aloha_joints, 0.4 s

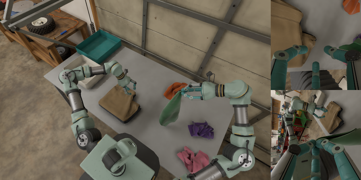R joints 106 32 -72 68 -67 104 -76, 511 -58 1289, -22 84 -50, -4 -52 -85, 1, tips 0 -7 148, 6 5 147, -9 5 149. L joints 122 63 -121 105 -84 75 -22, 486 290 1024, 15 -40 -91, 79 -50 35, 42, tips 0 29 146, 25 -15 147, -25 -15 147. Torso joints 348. Base. Camera 1 -114 1959, 45 33 -83, 59 -81 0
[2.127, 1.097, -2.104, 1.833, -1.460, 1.312, -0.391, 0.30, 0.000, 0.029, 0.146, 0.025, -0.015, 0.147, -0.025, -0.015, 0.147, 1.850, 0.554, -1.251, 1.179, -1.177, 1.821, -1.320, 0.00, 0.000, -0.007, 0.148, 0.006, 0.005, 0.147, -0.009, 0.005, 0.149, 0.348, 0.000, 0.000, 0.000]

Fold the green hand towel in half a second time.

[2.127, 1.097, -2.104, 1.834, -1.460, 1.312, -0.391, 0.30, 0.000, 0.030, 0.147, 0.025, -0.015, 0.147, -0.025, -0.015, 0.147, 1.850, 0.554, -1.251, 1.179, -1.177, 1.821, -1.320, 0.00, 0.000, 0.005, 0.142, -0.005, -0.003, 0.140, 0.009, -0.005, 0.138, 0.348, 0.000, 0.000, 0.000]
